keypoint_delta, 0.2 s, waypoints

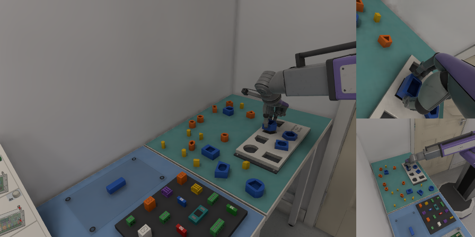R 347 471 805, 1 100 -1, 67 0 74, 42, tips 16 17 122, 23 74 123, 6 74 123, -8 29 64, -17 31 56. Base. Camera 1272, -3 47 88, 100 6 0

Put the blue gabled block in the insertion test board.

R502506500511500511494499486t502528492i499485497m500486496r500500499l501500500 B500500500
